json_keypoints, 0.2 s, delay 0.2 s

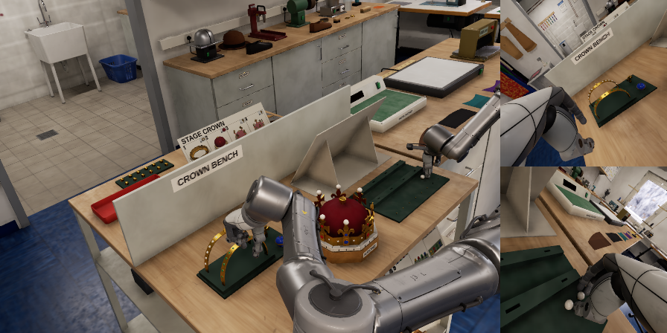R 571 -460 885, 0 0 -100, 45 -89 0, 19, tips 16 33 134, 25 68 135, 7 68 135, -11 43 71. L 569 424 1101, 0 0 -100, -100 0 0, 16, tips 15 -28 134, 17 -73 135, 7 -47 80, -11 -44 71. Base. Camera -81 898 1797, 68 -53 -50, -66 -74 -11
{"right": {"points": [571.6, -460.3, 1004.6, 562.2, -442.7, 884.7, 580.1, -477.8, 884.6], "thumb": [15.6, 32.7, 134.1], "index": [25.3, 68.1, 135.5], "middle": [7.2, 68.5, 135.0], "ring": [-10.7, 43.4, 71.1]}, "left": {"points": [569.0, 423.6, 1220.8, 550.7, 423.9, 1100.9, 586.8, 424.0, 1100.8], "thumb": [14.9, -27.8, 133.7], "index": [16.6, -73.2, 135.0], "middle": [6.9, -47.0, 80.4], "ring": [-10.9, -43.6, 71.4]}, "base": [0.0, 0.0, 0.000]}

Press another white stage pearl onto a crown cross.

{"right": {"points": [570.7, -460.9, 1004.6, 562.4, -445.0, 884.6, 578.5, -476.6, 884.6], "thumb": [16.1, 35.2, 134.1], "index": [25.3, 64.6, 135.5], "middle": [7.2, 65.5, 135.0], "ring": [-10.8, 43.2, 70.4]}, "left": {"points": [568.5, 423.6, 1221.0, 550.3, 423.9, 1101.1, 586.3, 424.0, 1101.0], "thumb": [15.0, -27.5, 133.7], "index": [16.4, -73.3, 135.0], "middle": [7.0, -47.2, 79.7], "ring": [-10.9, -43.6, 70.7]}}
